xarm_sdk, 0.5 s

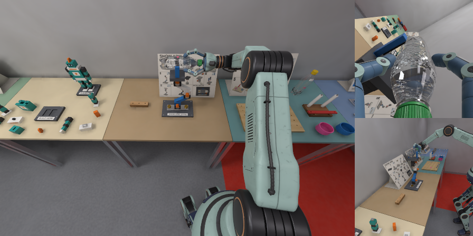R 632 -47 369, 31 95 -3, 82 -26 50, 58, tips 0 -37 146, 33 18 146, -31 18 146. Base. Camera 43 188 780, 55 -18 -82, -30 -95 0
arm.set_servo_cartesian([631.8, -46.8, 368.6, 93.3, -59.7, 158.9])
arm.set_gripper_position(344)
arm.move_thumb(0.0, -37.2, 146.0)
arm.move_index(32.8, 18.3, 146.0)
arm.move_middle(-30.6, 18.0, 145.8)
base.move(0.0, 0.0, 0.0)

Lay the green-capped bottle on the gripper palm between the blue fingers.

arm.set_servo_cartesian([631.3, -47.5, 357.2, 92.8, -59.6, 159.4])
arm.set_gripper_position(257)
arm.move_thumb(0.0, -7.2, 134.2)
arm.move_index(-0.5, -5.2, 128.0)
arm.move_middle(2.4, -2.4, 127.9)
base.move(0.2, 0.0, 0.0)
